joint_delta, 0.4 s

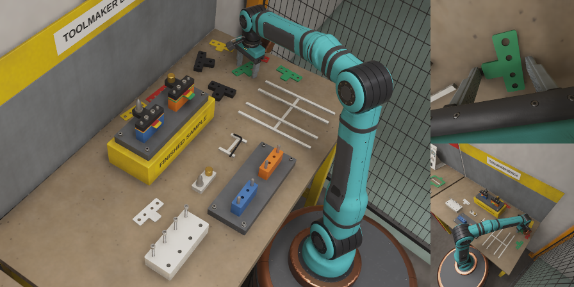R joints 38 6 103 0 71 78, 570 -391 12, 0 0 -100, 90 -44 0, 73. Camera 147 1043 1292, 22 -62 -76, -91 -41 7

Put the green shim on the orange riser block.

R499501501499499501477
